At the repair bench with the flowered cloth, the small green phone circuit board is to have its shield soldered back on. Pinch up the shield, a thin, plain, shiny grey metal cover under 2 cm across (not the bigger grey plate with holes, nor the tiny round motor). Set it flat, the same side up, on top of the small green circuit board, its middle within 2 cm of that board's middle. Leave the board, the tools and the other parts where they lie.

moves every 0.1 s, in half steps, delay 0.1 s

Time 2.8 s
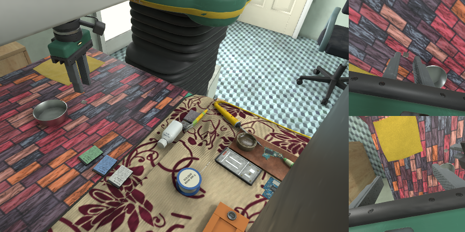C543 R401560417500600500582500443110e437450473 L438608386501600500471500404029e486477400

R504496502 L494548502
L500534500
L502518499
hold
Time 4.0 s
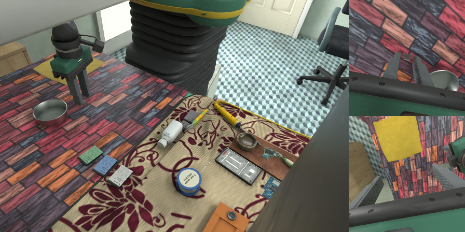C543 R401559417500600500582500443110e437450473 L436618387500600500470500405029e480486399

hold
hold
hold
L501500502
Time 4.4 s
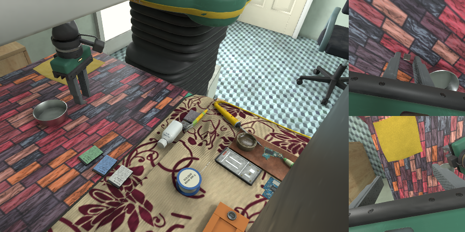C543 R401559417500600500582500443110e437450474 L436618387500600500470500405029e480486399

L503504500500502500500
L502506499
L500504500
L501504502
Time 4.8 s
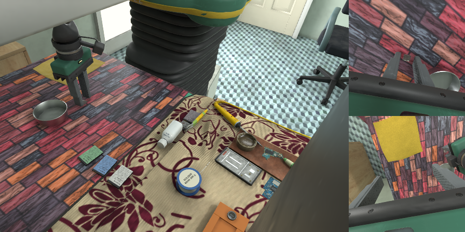C543 R401559417500600500582500443110e437450474 L436619386500600500469500405029e480487398

L503504500
L503504500
L503504500
L501504502
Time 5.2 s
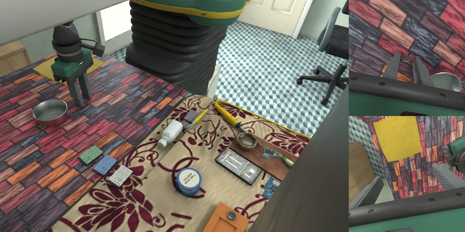C543 R401559417500600500582500443110e437450474 L436621386500600500469500405029e479488398

L501502502
L501498502
hold
hold
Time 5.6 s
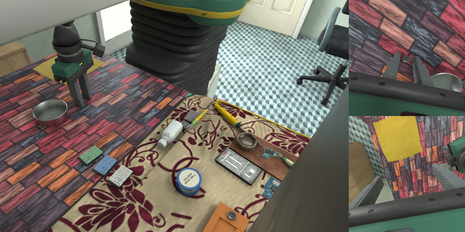C543 R401559417500600500582500443110e437450473 L436621386500600500469500405029e479488398

hold
hold
hold
L500498500500500500495
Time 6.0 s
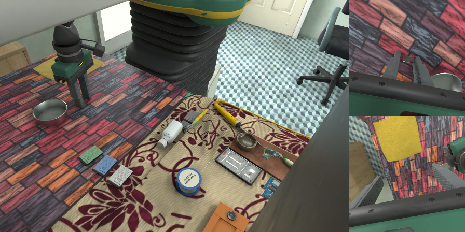C543 R401559417500600500582500443110e437450474 L436621386500600500469500405029e479488398

hold
L503498500500500500495
hold
L503498500500500500495
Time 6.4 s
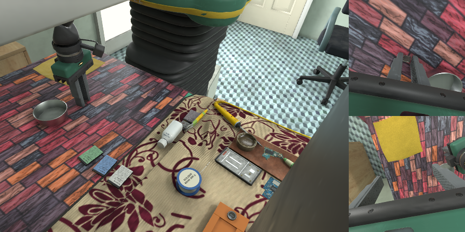C543 R401559417500600500582500443110e437450474 L436621387500600500469500405019e479488398

hold
L501498502500500500495
hold
L503498500500500500495
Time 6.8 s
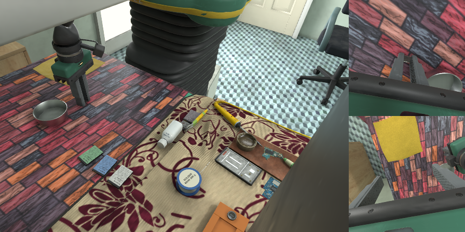C543 R401559417500600500582500443110e437450474 L436621387500600500469500405015e479488398

hold
hold
L503478500
L504458499
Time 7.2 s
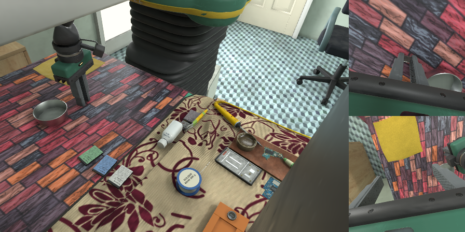C543 R401559417500600500582500443110e437450474 L436619386500600500469500405015e480487398

L515436496
L531426490500502500500
L560436482502506499500
L587456471503506500500
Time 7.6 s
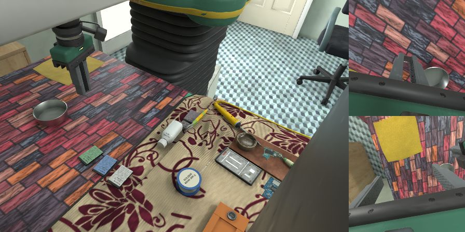C543 R401559417500600500582500443110e437450474 L440607385500600499468499405015e485479399

L602476464503506500500
L608490462502506499500
L609498463499508498500
L608498465499508498500
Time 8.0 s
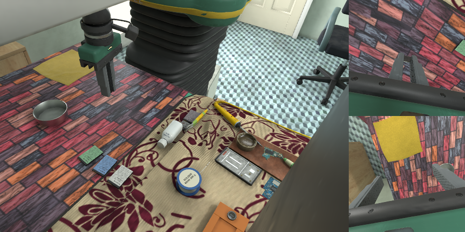C543 R401559417500600500582500443110e437450473 L465603376500600500462500407015e503469395

L606498463500506500500
L606498463502506499500
L608498465502506499500
L608498465500506500500
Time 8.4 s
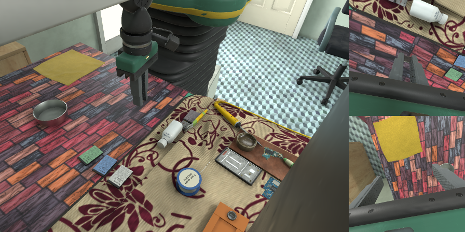C543 R401559417500600500582500443110e437450474 L488603368500600501458501409015e517466390

L606498463499506498500
L606496463499506498500
L605496464500508500500
L606498466500506500500
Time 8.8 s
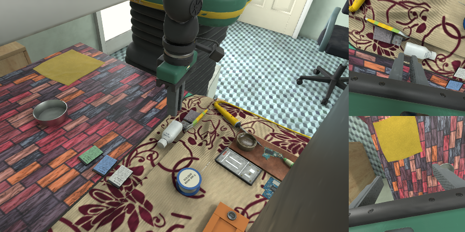C543 R401559417500600500582500443110e437450473 L510603359499600501453500412015e533466388

L608498465499506498500
L606498463499506498500
L605496464499506498500
L605496464499506498500
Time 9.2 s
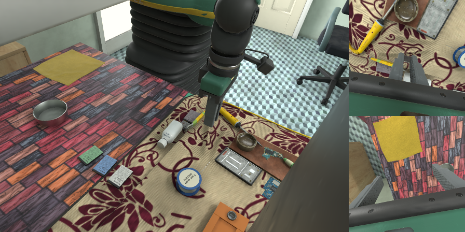C543 R402559417500600500582500443110e437450473 L530604352500600501449500414015e545467388

L605496464500508500500
L604498463500506500500
L598506465499506498500
L587514471
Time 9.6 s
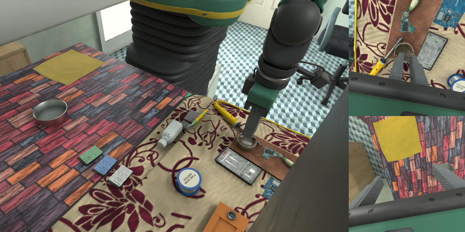C543 R402559416500600500582500443110e437450473 L553604344499600501445501416015e561471389

L565526478499502498500
L544534488
L522534495
L504526499
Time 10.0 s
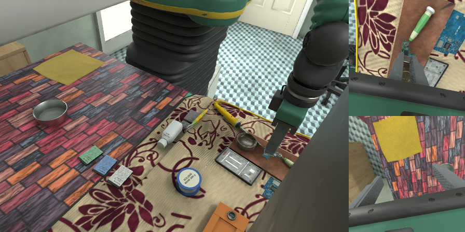C543 R402559416500600500582500443110e437450473 L566611340500600501444501417015e570481386

L498512501
hold
L500496503
hold
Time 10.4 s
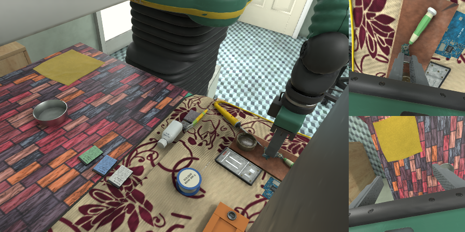C543 R402559416500600500582500443110e437450473 L566613339500600501444501417015e570482385

hold
hold
hold
L497496503
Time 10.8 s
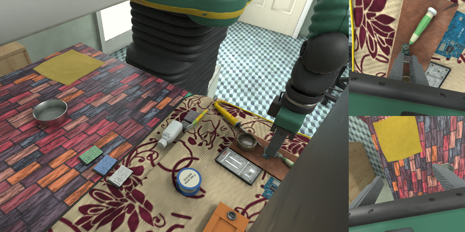C543 R402559416500600500582500443110e437450473 L566613339500600501444501417015e570482385

hold
hold
L500496503
hold
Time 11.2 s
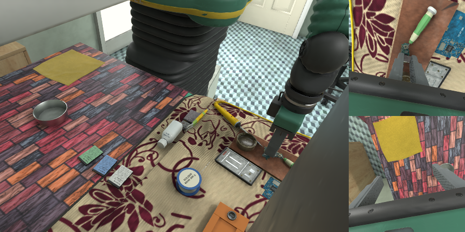C543 R402559416500600500582500443110e437450473 L566613340500600501444501417015e569482385

L500498503
L499502506498500501500
L499504506
L501504504
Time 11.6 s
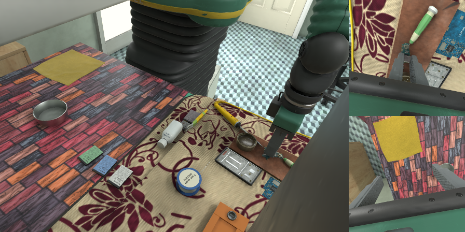C543 R402559416500600500582500443110e437450473 L566614340500600500444500417015e570482385

L500504503
L500504503
L500502503
L500502503
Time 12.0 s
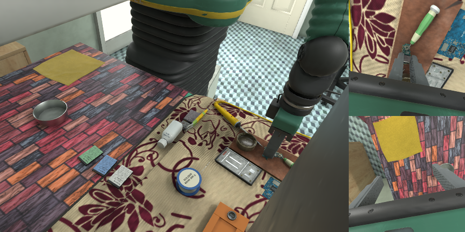C543 R402559416500600500582500443110e437450473 L566616340500600500444500417015e570483385

L500502503
L500496503
hold
hold
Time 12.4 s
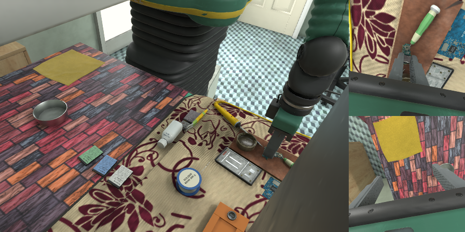C543 R402559417500600500582500443110e437450473 L566616340500600500444500417015e570483385

hold
hold
hold
hold
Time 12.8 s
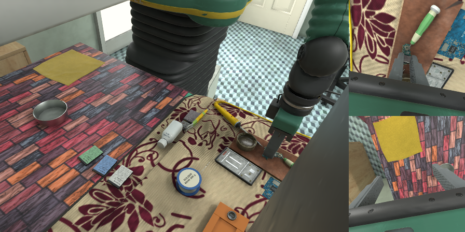C543 R402559416500600500582500443110e437450473 L566616340500600500444500417015e570483385

hold
hold
L500496503499500498515
L500496503499500498508
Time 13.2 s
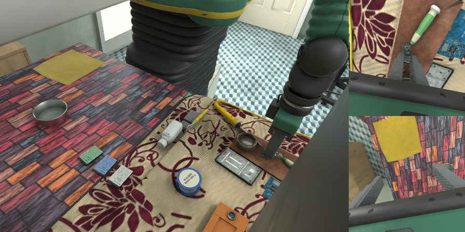C543 R402559416500600500582500443110e437450473 L566616340500600500444500417015e570483385

hold
hold
L498490501
L498482501
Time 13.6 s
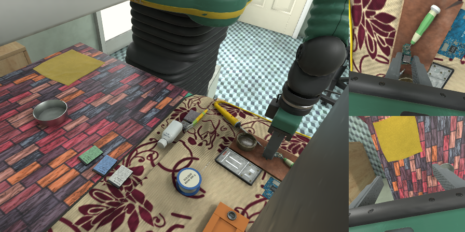C543 R402559416500600500582500443110e437450473 L566615340500600500444500417023e569482385

L500468503
L500450503
L500432503
L500420503
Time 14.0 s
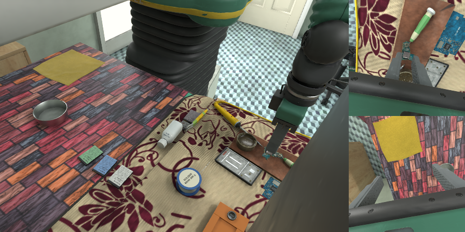C543 R402559416500600500582500443110e437450473 L566606340500600499444500417023e569476389

L500424503
L498440501501500502500
L500462503
hold
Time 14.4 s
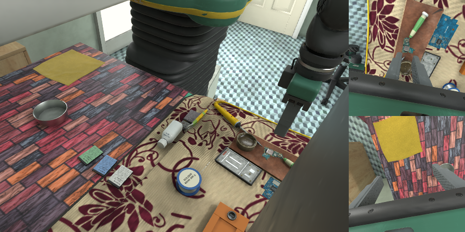C543 R401559417500600500582500443110e437450473 L566594340500600499444500417023e568470395

hold
hold
L498496501
hold
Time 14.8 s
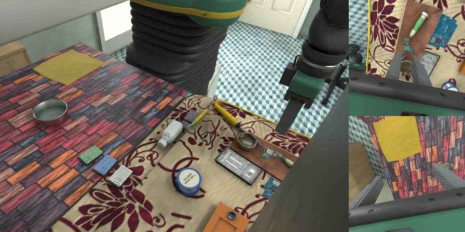C543 R402559416500600500582500443110e437450473 L566593340500600500444500417023e568469396

hold
hold
hold
hold
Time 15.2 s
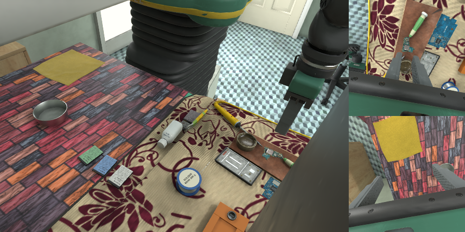C543 R402559416500600500582500443110e437450473 L566593340500600500444500417023e568469396

hold
hold
hold
hold
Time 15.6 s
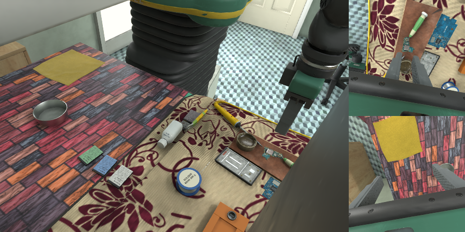C543 R402559416500600500582500443110e437450473 L566593340500600500444500417023e568469396

hold
hold
hold
hold
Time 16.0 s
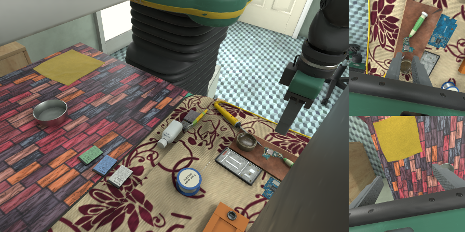C543 R402559416500600500582500443110e437450473 L566593340500600500444500417023e568469396

done
